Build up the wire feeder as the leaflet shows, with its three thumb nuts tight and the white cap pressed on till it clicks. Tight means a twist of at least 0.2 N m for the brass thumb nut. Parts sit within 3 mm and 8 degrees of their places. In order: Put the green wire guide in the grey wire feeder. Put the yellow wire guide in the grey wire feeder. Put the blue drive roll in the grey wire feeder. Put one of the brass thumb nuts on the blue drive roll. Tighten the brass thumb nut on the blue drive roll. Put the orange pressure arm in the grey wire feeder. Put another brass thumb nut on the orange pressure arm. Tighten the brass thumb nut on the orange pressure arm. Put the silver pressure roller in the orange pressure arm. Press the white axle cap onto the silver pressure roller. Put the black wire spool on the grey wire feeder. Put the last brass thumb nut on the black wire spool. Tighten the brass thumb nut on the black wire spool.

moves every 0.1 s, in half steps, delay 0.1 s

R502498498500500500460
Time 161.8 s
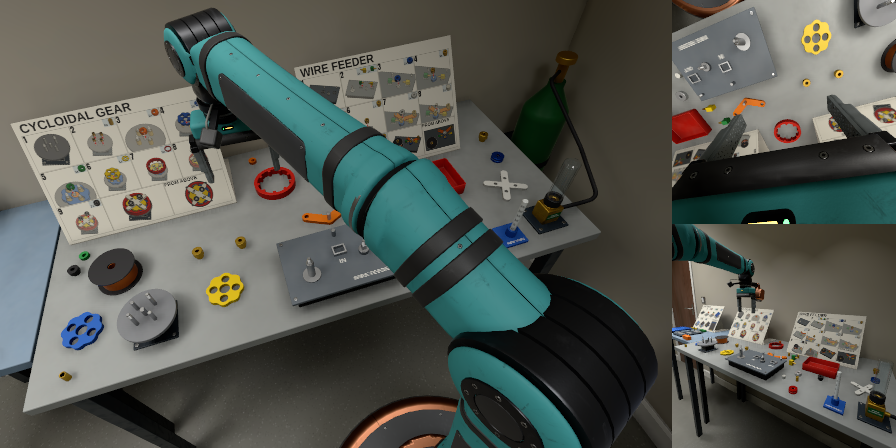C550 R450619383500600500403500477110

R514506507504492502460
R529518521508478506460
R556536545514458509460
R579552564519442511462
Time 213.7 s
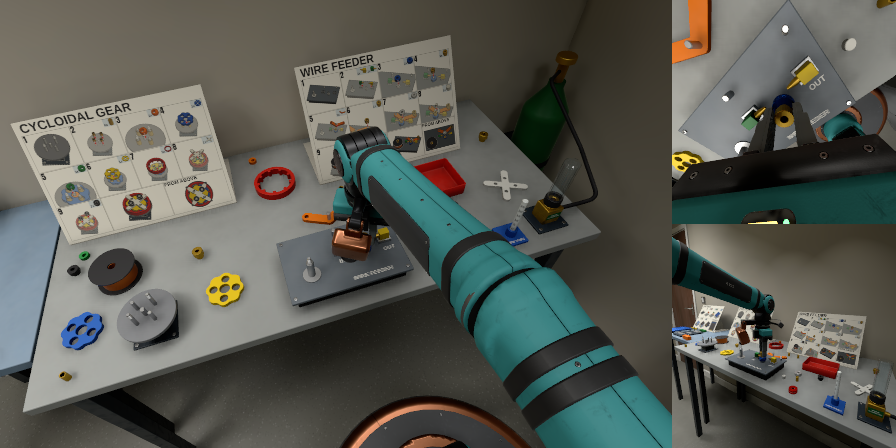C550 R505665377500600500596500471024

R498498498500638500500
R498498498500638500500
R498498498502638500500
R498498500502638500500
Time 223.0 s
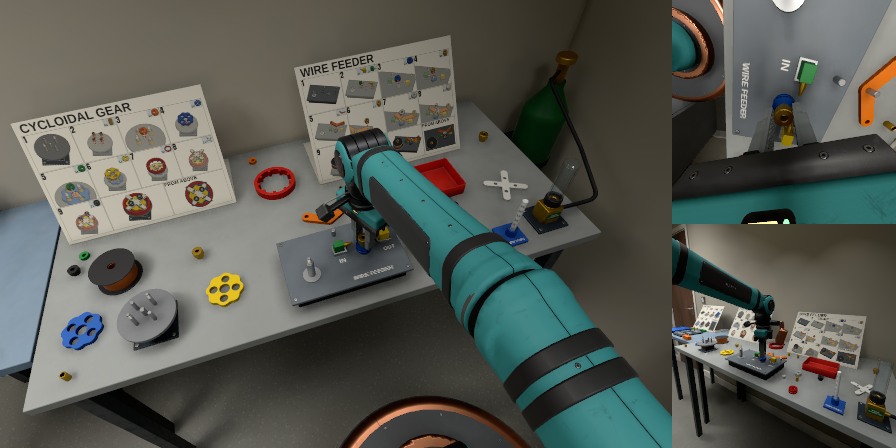C550 R504665376500600500448500585024

R500498500500636498500
R500498500500638500500
R500498500500638500500
R500498500500638500500
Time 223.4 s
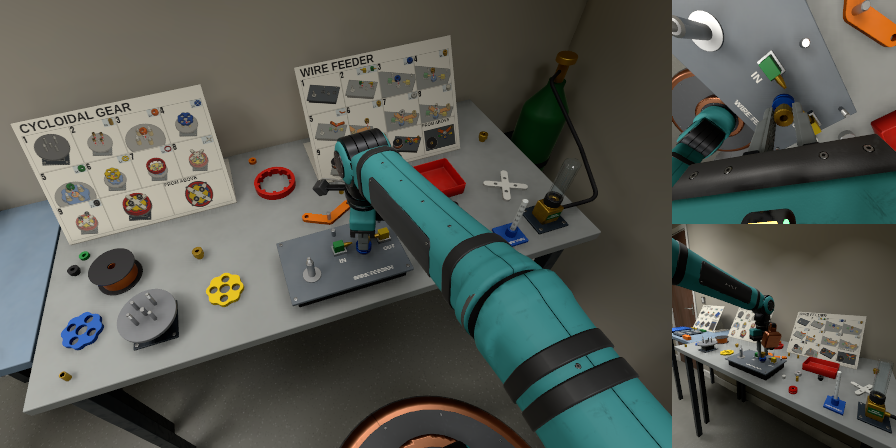C550 R504665376500600500518500598024

R500498500500636500500
R500498500500612500500
R500498500500568500500
hold
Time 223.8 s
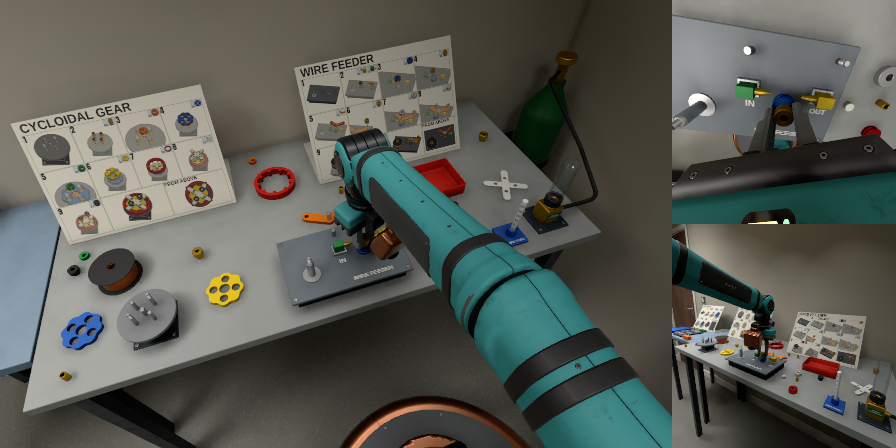C550 R504665376500600500581500558024

hold
hold
R500498500500498500510
R500498500500498500508
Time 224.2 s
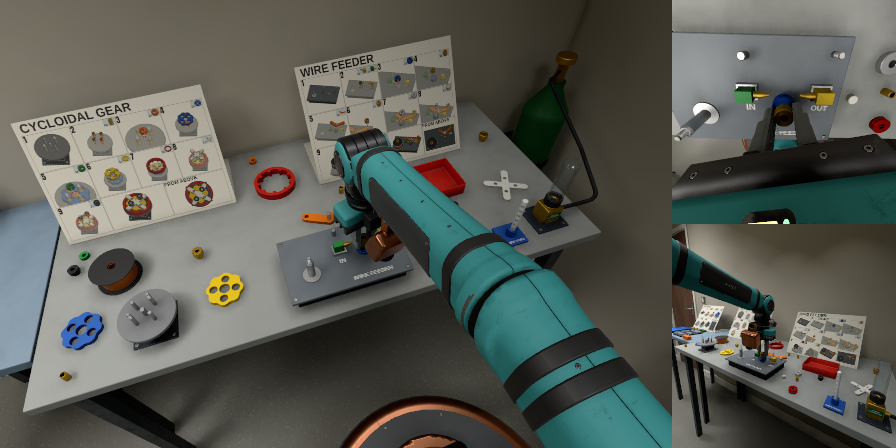C550 R504665376500600500585500553024

hold
R500498498500500500500
R500498498500492500500
R500498498500454500500
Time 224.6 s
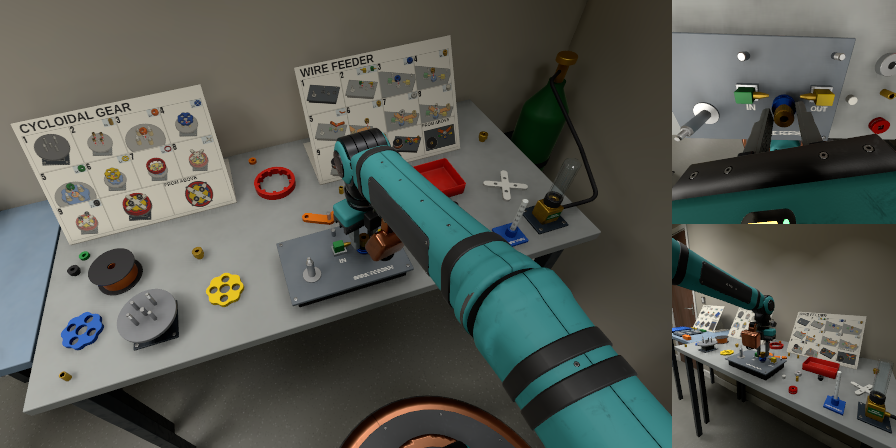C550 R504665377500600500584500554032

R502498498500408500500
R502498498500376500500
R502498498500364500500
R500498498500362500500
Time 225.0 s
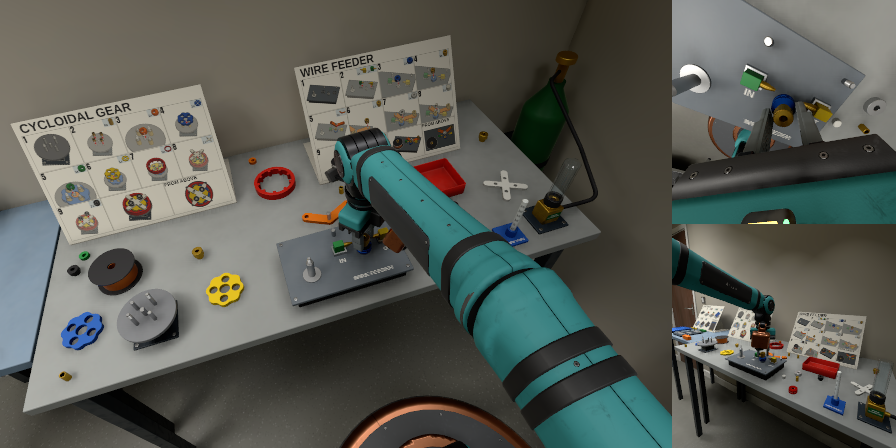C550 R505665377500600500536500593032

R500498498500362500500
R500498498500364500500
R500498498500364500500
R500498498502364500500
